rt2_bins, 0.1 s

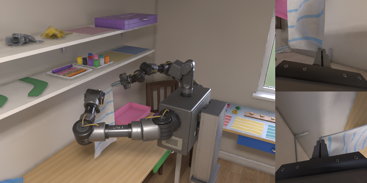R 661 -149 485, 83 40 -38, -34 -16 -93, 2. L 658 112 484, 77 -52 -37, 61 77 16, 3. Base. Camera -364 1251 1152, 47 -80 -38, -86 -51 2

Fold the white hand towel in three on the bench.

0 128 128 128 128 128 128 254 128 128 128 128 128 128 251 128 128 128
